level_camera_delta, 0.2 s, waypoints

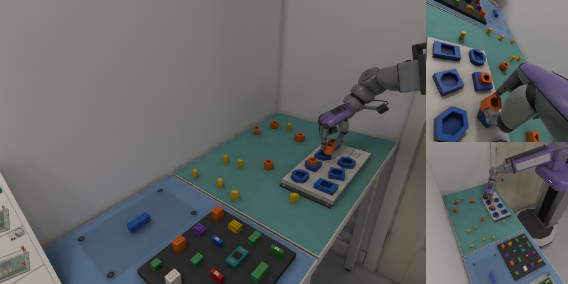R 356 452 777, -2 100 1, -100 -2 -9, 7, tips 15 27 122, 15 66 123, 7 32 70, -8 29 64, -17 31 56. Base. Camera 1272, -3 47 88, 100 6 0

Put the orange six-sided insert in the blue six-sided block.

R542501476498482499493t502521493i503480495m500500500r500500499l500500500 B500500500
